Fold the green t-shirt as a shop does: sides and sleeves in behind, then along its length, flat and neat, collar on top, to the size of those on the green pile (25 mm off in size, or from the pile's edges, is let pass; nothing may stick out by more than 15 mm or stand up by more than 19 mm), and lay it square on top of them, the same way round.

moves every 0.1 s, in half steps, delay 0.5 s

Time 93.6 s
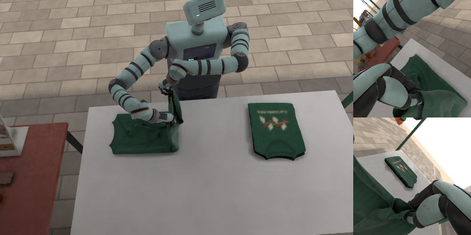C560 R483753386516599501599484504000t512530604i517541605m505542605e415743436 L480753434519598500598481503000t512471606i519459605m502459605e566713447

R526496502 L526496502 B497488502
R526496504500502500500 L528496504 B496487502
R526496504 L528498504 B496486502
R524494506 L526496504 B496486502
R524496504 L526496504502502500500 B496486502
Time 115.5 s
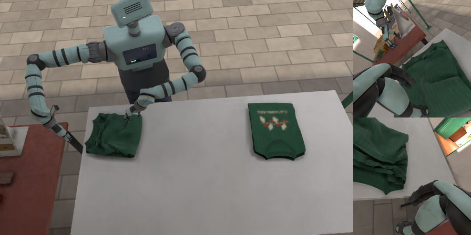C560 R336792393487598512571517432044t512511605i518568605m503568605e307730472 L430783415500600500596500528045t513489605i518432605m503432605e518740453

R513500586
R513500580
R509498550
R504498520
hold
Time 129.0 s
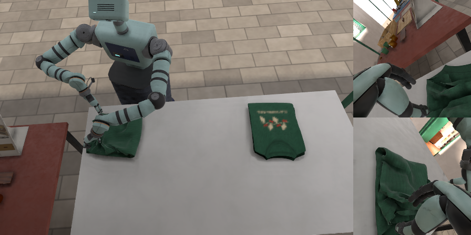C560 R372796438500600500560500420044t512511605i518568605m503568605e296757497 L376796381500600499591500541045t513489605i518432605m503432605e466746418

hold
R502498502 L502498502
hold
hold
R502498502500502500500 L498498502500498500500
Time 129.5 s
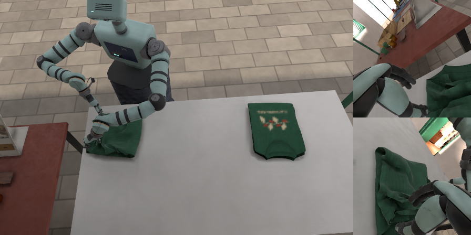C560 R372796438500600500559500420044t512511605i518568605m503568605e297758498 L376796381500600500591500541045t513489605i518432605m503432605e466745416

R506508504496510498500 L486506502502492496500
R510516506490518496500 L474514500506484492500
R512520506488522494500 L466518500506482490500
R512520506488524494500 L466518502506482490500
R514520506488524494500 L466518502506480490500
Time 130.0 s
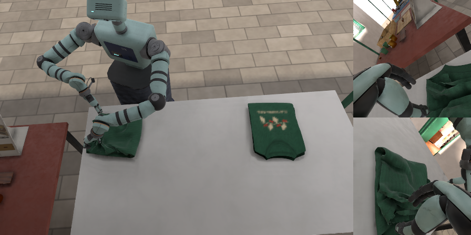C560 R372796438500600500559500419044t512511605i518568605m503568605e297758498 L376796381500600500591500541045t513489605i518432605m503432605e466745416

R512518506490522496500 L470516500504482490500
R510510504494514498500 L482508502502488494500
hold
hold
hold
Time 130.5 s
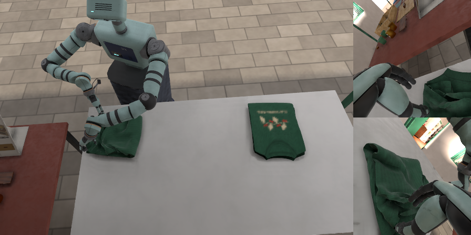C560 R375801439504600491543490410044t512511605i518568605m503568605e299766500 L368801381508600506584490554045t513489605i518432605m503432605e455745417

R502508502 L502508500
R500518502 L500518502
R500522500 L500522502
R502522500 L500520502
R502522502 L500520502
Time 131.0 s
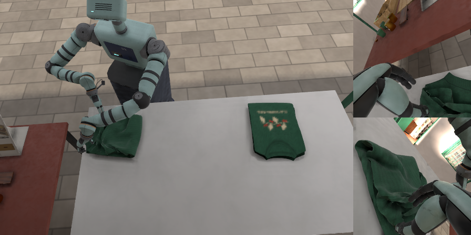C560 R377803439505599487535486407044t512511605i518568605m503568605e301772501 L365803381511599508579486559045t513489605i518432605m503432605e447746419

R502520500498500500500 L500520502
R502520500 L500520502
R502520502 L500518502
R502512502 L500510504498502500500
L502502504
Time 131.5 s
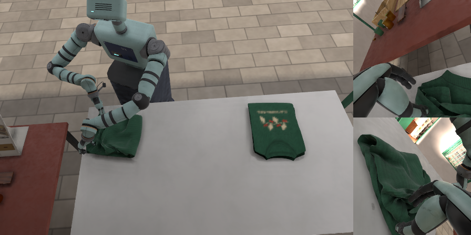C560 R377809439505599487535486407044t512511605i518568605m503568605e302775503 L364809381511599508579486559045t513489605i518432605m503432605e446749419

hold
hold
hold
hold
R500496500
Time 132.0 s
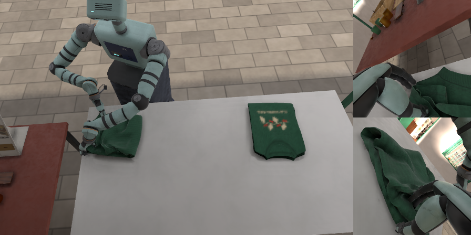C560 R377814439505599487535486407044t512511605i518568605m503568605e303778505 L364814381511599508580486559045t513489605i518432605m503432605e444752421

hold
R500498500
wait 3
R502496500t500506500i500495500m500495500 Lt500495500i500505500m500505500
L504498502
R502496500i500495500m500495500 Lt500495500i500505500m500505500
R502494500t500505500i500495500m500495500 L504496504t500496500i500505500m500505500
R502494498t500504500i500495500m500495500 Lt500496500i500505500m500505500
Rt500504500i500495500m500495500 L504498504t500496500i500505500m500505500
R502498500t500504500i500495500m500495500 Lt500495500i500505500m500505500
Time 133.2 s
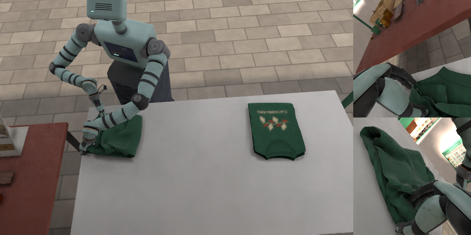C560 R376814438505599487535486407043t512512605i518567605m503567605e303778505 L364814381511599508580486559044t513489605i518433605m503432605e444752421

R504498500t500505500i500495500m500495500 L504498504t500495500i500505500m500505500
Rt500505500i500495500m500495500 Lt500495500i500505500m500505500
R502498498t500505500i500495500m500495500 Lt500495500i500505500m500505500
Rt500505500i500495500m500495500 L504496504t500495500i500505500m500505500
Rt500505500i500495500m500495500 Lt500495500i500505500m500505500
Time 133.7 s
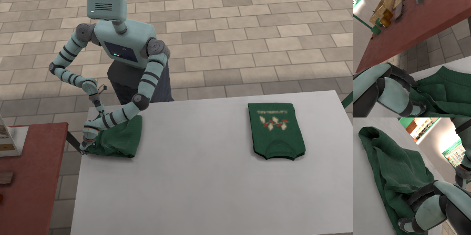C560 R376814437505599487535486407027t512519605i518559605m503559605e303778504 L365814381511599508580486559029t513482605i518441605m503441605e445752420

R502498500t500505500i500495500m500495500 L504498504t500495500i500505500m500505500
R502498498t500506500i500495500m500495500 Lt499494500i500506500m500505500
Rt500506500i500495500m500495500 L504498504t499494500i500506500m500506500
R502498500t500506500i500494500m500494500 Lt500494500i500506500m500506500
R504498500t500507500i500494500m500494500 L504496502t500493499i500507499m500506499
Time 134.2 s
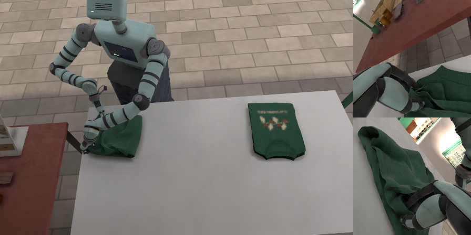C560 R377814437505599487535486407014t513526605i518552605m503552605e304778504 L365815382511599508580486559015t513476605i518448605m503448605e446752420

R504498498t500508499i500493498m500493499 L504496502t500491499i500508498m500507499
Rt500506498i500494498 L504498504t500493498i499505498m500503498
Rt501511497i499494498m500495497 Lt501487496i499507497m501504498
Rt501516495i499491497m501494496 Lt501482494i498511496m501506497
Rt501518494i499490496 Lt501481494m501507497
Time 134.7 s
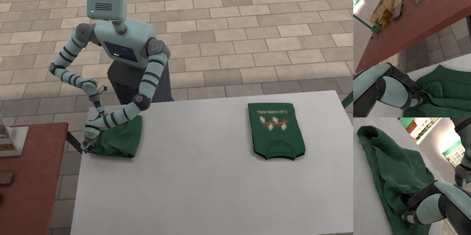C560 R377814436505599487535486407002t513531605i518546606m503546606e304778504 L365815382511599508580486559004t513471606i518454606m503455606e446752420

Ri499490496
hold
hold
hold
Rt501520493i498489496m500492496 Lt502479493i499512495m500507497
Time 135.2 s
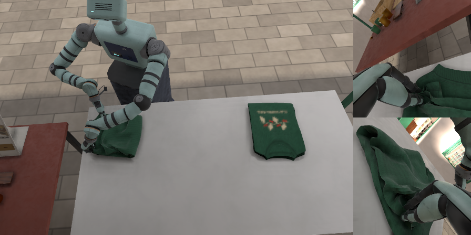C560 R377814436505599487535486407001t512531606i518544606m503544607e304778503 L366815382511599508580486559002t513471606i518457606m503457606e447752420

R502496500t502527489i497485493m500490494 L502494502t503472489i498516493m501509495
R502486500t503529488i497483492m500489494 L504486502t503470488i498518492m501510495
R504476502 L504478502
R504474502t503530488 L504472502
R504474502 L504470502
R502472502 L504472504
R504474502 L504474504
R502482500 L504482502
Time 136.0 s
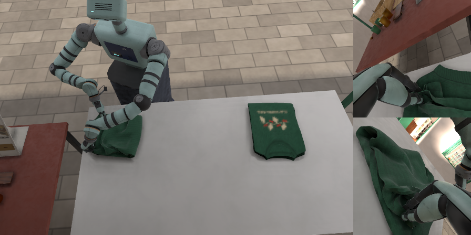C560 R377813436505599487535486407000t512531606i520543606m502545606e304778503 L366814382511599508580486559001t513470606i519457606m505457606e447752420

hold
hold
hold
hold
hold
